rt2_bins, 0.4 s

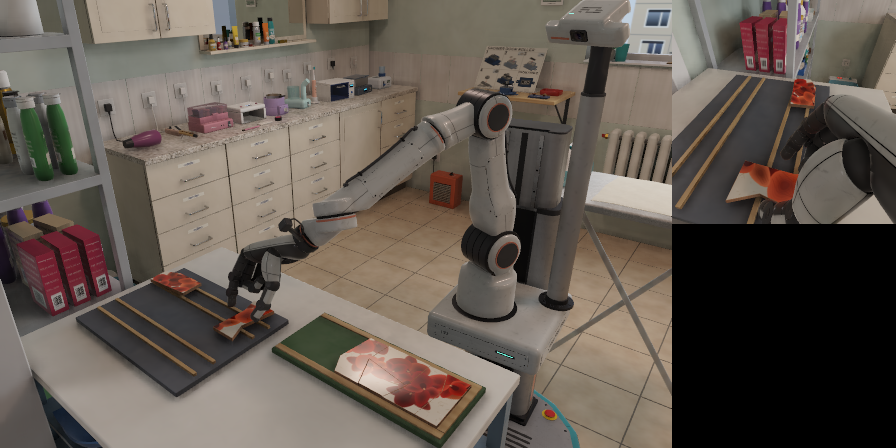R 594 -356 60, 54 -7 -84, -12 -99 0, 39, tips 22 25 176, 21 108 178, 9 62 105, -14 57 94, -30 55 85. Base. Camera 1244 387 686, -73 -55 -41, -59 81 -2

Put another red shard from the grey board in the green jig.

0 129 128 116 128 128 128 181 128 128 128 128 128 128 128 128 128 128 128 128 128 128 128 128 128 128
